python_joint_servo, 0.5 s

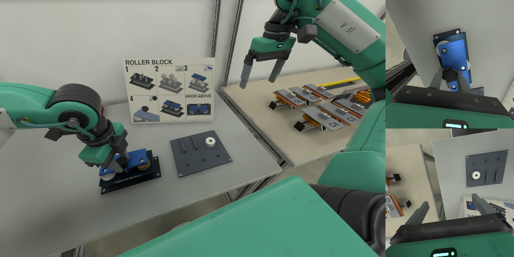R joints 120 70 -85 114 -66 115 -130, 436 -379 265, 0 0 -100, 0 100 0, 110. L joints 125 34 -111 130 -68 72 151, 395 105 105, 0 0 -100, 90 -44 0, 35. Torso joints 530. Base. Camera 130 -29 463, 65 -25 -72, -36 -93 0
right.servo_j([2.090, 1.222, -1.483, 1.982, -1.147, 2.012, -2.277])
right.gripper.move(0.110)
left.servo_j([2.179, 0.595, -1.942, 2.271, -1.185, 1.260, 2.634])
left.gripper.move(0.035)
torso.move(0.530)
base.move(0.000, 0.000, 0.000)

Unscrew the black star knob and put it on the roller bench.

right.servo_j([2.090, 1.224, -1.483, 1.984, -1.148, 2.011, -2.278])
left.servo_j([2.199, 0.588, -1.963, 2.270, -1.174, 1.243, 2.824])
left.gripper.move(0.000)
